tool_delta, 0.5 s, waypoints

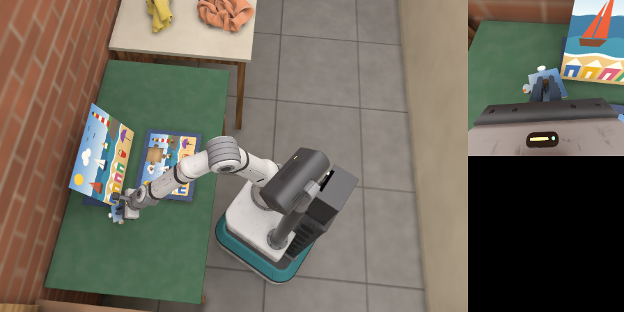R -439 1466 383, -67 74 -6, -9 -1 100, 10. Base. Camera 1560, 1 92 39, 100 -1 0

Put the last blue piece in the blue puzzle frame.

R439637449547511451490
